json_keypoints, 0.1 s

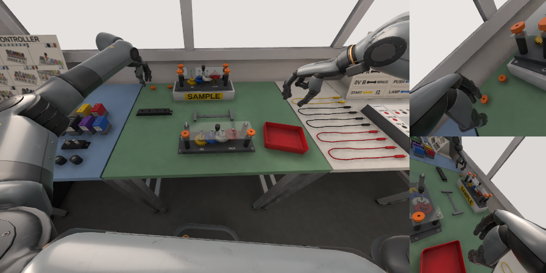R 520 -270 978, 0 -1 -100, 82 57 0, 33, tips 17 22 123, 26 71 125, 6 71 124, -13 40 67. L 772 349 879, 1 0 -100, -100 9 -1, 33, tips 17 -22 123, 26 -72 125, 6 -71 125, -13 -40 67. Base. Camera 122 4 1251, 63 4 -78, 6 -100 0
{"right": {"points": [520.5, -269.6, 1098.2, 498.6, -285.1, 978.4, 542.0, -255.3, 978.1], "thumb": [17.0, 22.2, 123.3], "index": [25.7, 71.2, 124.6], "middle": [5.6, 71.5, 124.5], "ring": [-13.1, 40.3, 66.7]}, "left": {"points": [771.1, 349.0, 999.2, 746.2, 351.4, 878.9, 798.8, 346.4, 879.5], "thumb": [16.8, -22.1, 123.4], "index": [25.8, -71.6, 124.7], "middle": [5.6, -71.3, 124.8], "ring": [-13.1, -40.2, 66.8]}, "base": [0.0, 0.0, 0.000]}

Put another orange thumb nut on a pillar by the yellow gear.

{"right": {"points": [524.3, -269.6, 1096.1, 501.8, -285.1, 976.3, 545.1, -255.3, 975.8], "thumb": [17.0, 22.0, 123.3], "index": [25.3, 70.6, 124.6], "middle": [5.6, 70.9, 124.4], "ring": [-13.2, 40.6, 66.5]}, "left": {"points": [774.5, 348.8, 995.9, 748.8, 351.1, 875.7, 801.6, 346.1, 876.1], "thumb": [16.9, -21.9, 123.4], "index": [25.4, -70.9, 124.7], "middle": [5.6, -70.7, 124.7], "ring": [-13.3, -40.3, 66.0]}, "base": [35.9, 0.0, -0.001]}
